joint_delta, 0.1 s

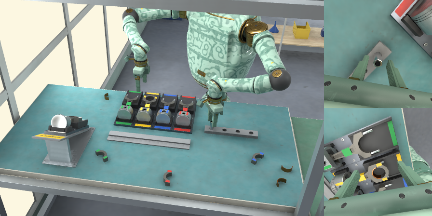R joints 86 38 -98 105 109 -95 -25, 437 -158 129, -1 0 -100, -84 -54 0, 88. L joints 74 60 -104 127 86 -85 74, 317 248 60, 0 0 -100, -39 -92 0, 42. Torso joints 400. Base. Camera 1468 1191 1152, -54 -62 -57, -76 65 1

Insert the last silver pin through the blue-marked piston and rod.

L501501500502501499501460 B500500500
